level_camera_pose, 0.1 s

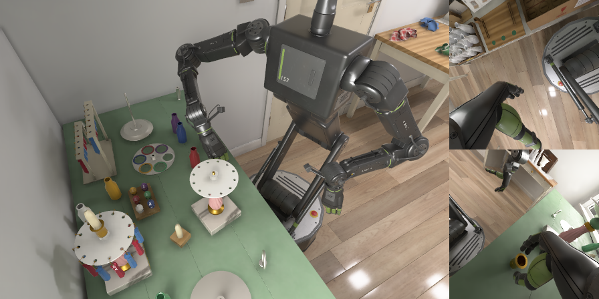R -34 825 714, 1 100 1, 62 0 -79, 45, tips 15 17 124, 23 77 126, 7 77 125, -10 40 66, -21 39 59. L 439 931 617, 60 62 50, 31 -76 58, 96, tips 15 12 123, 21 -106 124, 4 -106 125, -13 -107 122, -28 -104 102. Base. Camera 1630, -1 73 69, 100 1 0
R492706429501600501562500421045t500500500i500500500m500500500r500500500l500500500 L610733404560562550531424558096t500500500i500500500m500500500r500500500l500500500 B500500500

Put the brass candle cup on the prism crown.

R492708429501600501562500421045t500501500
